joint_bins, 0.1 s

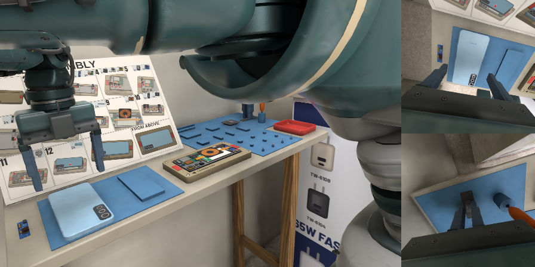R joints 75 44 -82 70 -99 85 -62, 557 -319 13, -1 0 -100, -100 5 1, 14. L joints 86 79 -92 122 -94 86 43, 362 341 74, 0 0 -100, 1 -100 0, 92. Torso joints 379. Base. Camera -116 395 271, 77 -56 -31, -60 -80 -6

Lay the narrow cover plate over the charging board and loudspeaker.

128 128 128 128 128 128 128 23 128 128 128 128 128 128 128 212 128 128 128 128
